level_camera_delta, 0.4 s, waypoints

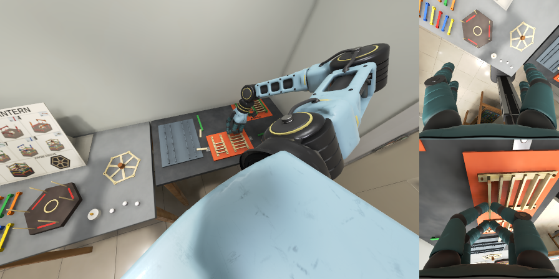R 114 584 438, -27 95 -18, 27 -10 -96, 0, tips 18 -7 132, 19 9 132, -19 7 131, -19 -6 131. L -520 250 77, 0 100 0, 69 0 73, 112, tips 19 66 131, 19 -66 131, -19 -66 131, -19 66 131. Base. Head -47 57. Camera 1430, 0 84 55, 100 0 0

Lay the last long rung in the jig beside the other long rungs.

R500504501500501500500t500505498i500492497m500495498r500505498 L500500499500500500500 B500500500 E505500
